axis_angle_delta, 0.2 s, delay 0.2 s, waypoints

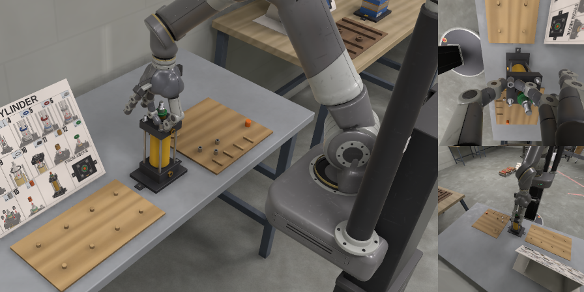R 559 62 221, 0 0 -100, 100 -4 0, 13, tips 0 -19 176, 30 103 173, 0 17 177, -30 99 175. Base. Camera -254 967 1101, 44 -65 -62, -78 -62 10

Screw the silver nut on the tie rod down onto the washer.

position: -0.1 0.1 0.0; rotation: -0.08 -0.02 1.00 0.3; gripper: 1.7; thumb: 0.0 -0.3 0.0; index: 0.0 1.5 -0.9; middle: 0.0 0.2 0.1; ring: 0.0 1.5 -0.9
base: 0.0 0.0 0.0
